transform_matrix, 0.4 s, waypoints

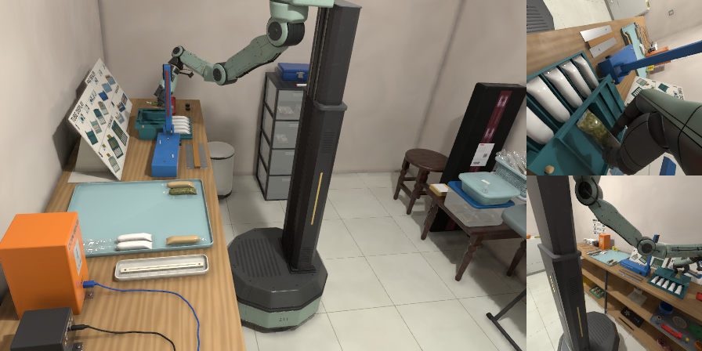R 577 -447 129, 52 -11 -85, 4 99 -11, 8, tips 20 37 148, 21 75 149, 8 54 76, -13 52 67. Base. Camera 475 1508 836, -21 -84 -50, -98 18 9
matrix: -0.853 0.040 0.520 0.577 -0.023 0.993 -0.115 -0.447 -0.521 -0.110 -0.847 0.129; gripper: 0.008; thumb: 0.020 0.037 0.148; index: 0.021 0.075 0.149; middle: 0.008 0.054 0.076; ring: -0.013 0.052 0.067
base: 0.000 0.000 0.000

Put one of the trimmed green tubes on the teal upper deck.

matrix: -0.855 0.006 0.518 0.592 -0.054 0.994 -0.099 -0.462 -0.515 -0.113 -0.849 0.113; gripper: 0.000; thumb: 0.021 0.055 0.143; index: 0.024 0.058 0.144; middle: 0.008 0.053 0.076; ring: -0.013 0.051 0.067
